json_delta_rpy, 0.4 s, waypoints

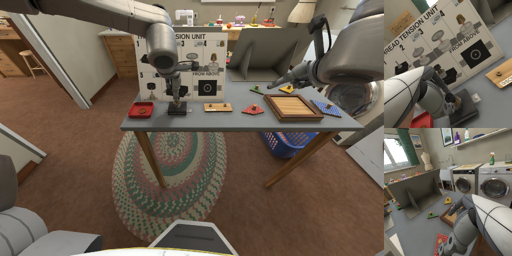R 565 -260 980, 61 35 -71, 49 -87 -1, 50, tips 11 5 134, 16 97 136, 6 47 80, -11 43 71. L 606 111 880, 1 1 -100, -99 -14 -1, 11, tips 16 -32 134, 17 -70 136, 7 -49 68, -11 -47 60. Base. Head 5 46. Camera 135 6 1180, 69 6 -72, 8 -100 0

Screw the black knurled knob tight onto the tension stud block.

{"right": {"position": {"x": 0.1, "y": -0.1, "z": -0.1}, "grip": 0.48, "thumb": {"thumb_x": -0.4, "thumb_y": 0.0, "thumb_z": 0.0}, "index": {"index_x": 0.0, "index_y": 0.2, "index_z": 0.0}, "middle": {"middle_x": 0.0, "middle_y": 0.0, "middle_z": 0.1}, "ring": {"ring_x": 0.0, "ring_y": 0.0, "ring_z": 0.1}}, "left": {"position": {"x": 0.0, "y": 0.1, "z": -0.8}, "rotation": {"roll": -0.2, "pitch": 0.5, "yaw": 1.6}, "grip": 0.09, "thumb": {"thumb_x": 0.0, "thumb_y": 1.1, "thumb_z": 0.0}, "index": {"index_x": 0.0, "index_y": -1.0, "index_z": 0.0}, "middle": {"middle_x": -0.8, "middle_y": 0.2, "middle_z": 0.7}, "ring": {"ring_x": 0.0, "ring_y": -0.1, "ring_z": 0.0}}, "base": {"forward": -0.1, "left": 0.0, "turn_left": 0.0}}
